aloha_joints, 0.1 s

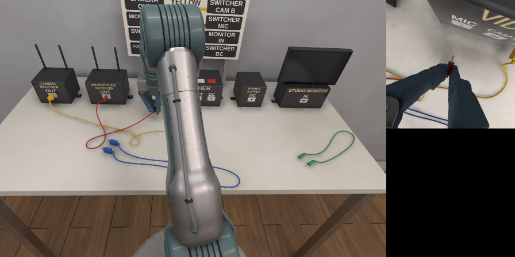R joints -33 34 89 0 56 -167, 531 328 48, 0 0 -100, 34 -94 0, 7. Torso joints 34. Base. Camera -135 -13 637, 71 19 -68, 31 -95 5
[-0.581, 0.602, 1.556, 0.000, 0.984, -2.912, 0.08, 0.034, 0.000, 0.000, 0.000]

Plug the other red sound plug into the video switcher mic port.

[-0.577, 0.630, 1.503, 0.000, 1.007, -2.924, 0.04, 0.034, 0.000, 0.000, 0.000]
